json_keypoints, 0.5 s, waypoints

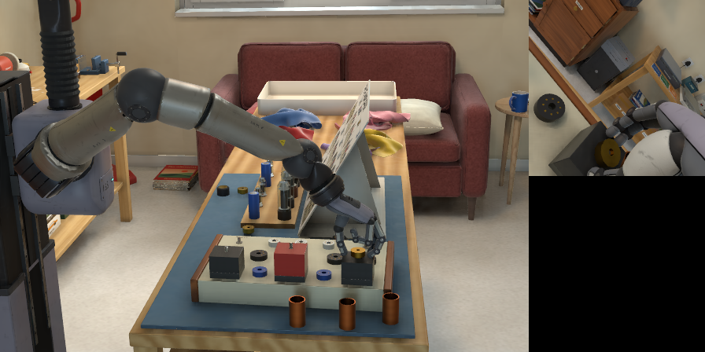R 639 -169 110, 0 0 -100, 100 0 0, 34, tips 13 16 104, 20 63 105, 5 63 105, -8 34 55. Base. Camera 664 -1568 718, -13 94 -31, 99 13 -3
{"arm": {"points": [638.8, -168.8, 230.3, 611.8, -169.2, 110.3, 666.1, -169.5, 110.4], "thumb": [12.6, 15.9, 104.3], "index": [20.0, 62.8, 105.1], "middle": [5.4, 62.7, 105.2], "ring": [-8.1, 33.8, 55.4]}, "base": [0.0, 0.0, 0.000]}

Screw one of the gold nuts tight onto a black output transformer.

{"arm": {"points": [640.0, -168.1, 231.4, 620.0, -168.2, 111.4, 660.2, -169.0, 111.4], "thumb": [13.1, 23.2, 103.9], "index": [20.0, 57.2, 105.2], "middle": [5.4, 57.1, 104.8], "ring": [-8.1, 33.8, 55.5]}}
